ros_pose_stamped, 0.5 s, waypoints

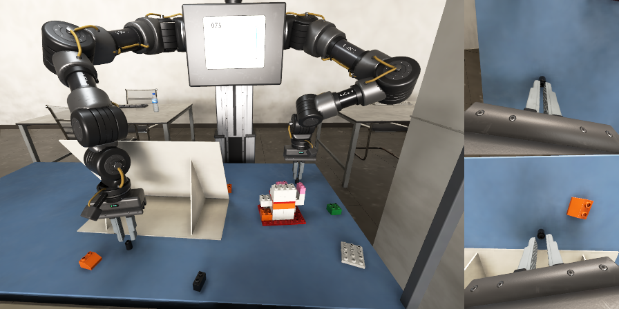R 558 -296 39, 0 0 -100, 14 -99 0, 19. L 255 232 31, 0 0 -100, -9 -100 0, 8. Base. Camera 996 -26 436, -92 1 -38, 2 100 -2
right_pose: {position: {x: 0.5584, y: -0.2957, z: 0.0392}, orientation: {x: -0.998, y: -0.068, z: -0.001, w: 0.000}}
right_gripper: {position: 0.0187}
left_pose: {position: {x: 0.2548, y: 0.2316, z: 0.0312}, orientation: {x: -0.999, y: 0.047, z: 0.002, w: 0.001}}
left_gripper: {position: 0.0083}
base: {forward: 0.0000, left: 0.0000, turn_left: 0.000}

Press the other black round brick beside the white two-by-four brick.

right_gripper: {position: 0.0127}
left_pose: {position: {x: 0.2545, y: 0.2317, z: 0.0307}, orientation: {x: -0.999, y: 0.041, z: 0.002, w: 0.001}}
left_gripper: {position: 0.0058}
base: {forward: -0.0001, left: 0.0000, turn_left: 0.001}
